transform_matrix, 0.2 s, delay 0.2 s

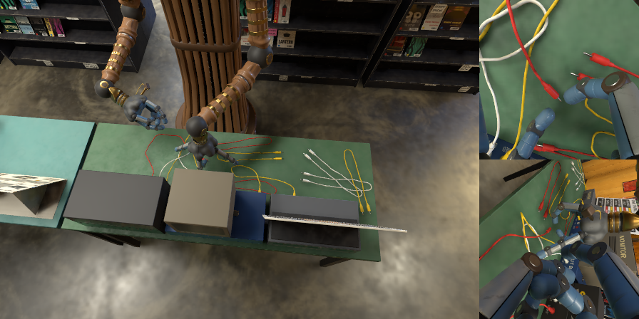R 461 -109 951, 30 86 -40, 87 -7 49, 0, tips 0 17 153, 17 0 179, 0 -24 111, -17 0 179. L 555 94 831, 0 1 -100, -99 15 1, 26, tips 0 23 163, 146 0 158, 0 -23 163, -146 0 157. Base. Camera 1104 346 2061, -41 -7 -91, -11 99 -3
right matrix: -0.390 0.871 0.299 0.461 0.497 -0.075 0.864 -0.109 0.775 0.486 -0.404 0.951; gripper: 0.000; thumb: 0.000 0.017 0.153; index: 0.017 0.000 0.179; middle: 0.000 -0.024 0.111; ring: -0.017 0.000 0.179
left matrix: -0.147 -0.989 -0.005 0.555 -0.989 0.147 0.005 0.094 -0.004 0.005 -1.000 0.831; gripper: 0.026; thumb: 0.000 0.023 0.163; index: 0.146 0.000 0.158; middle: 0.000 -0.023 0.163; ring: -0.146 0.000 0.157
base: 0.000 0.000 0.000

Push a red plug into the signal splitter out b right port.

right matrix: -0.390 0.871 0.299 0.461 0.496 -0.075 0.865 -0.109 0.776 0.486 -0.403 0.951; thumb: 0.000 0.019 0.153; middle: 0.000 -0.026 0.113; ring: -0.018 0.000 0.178
left matrix: -0.247 -0.969 -0.001 0.563 -0.969 0.247 -0.001 0.083 0.001 0.001 -1.000 0.806; ring: -0.146 0.000 0.158
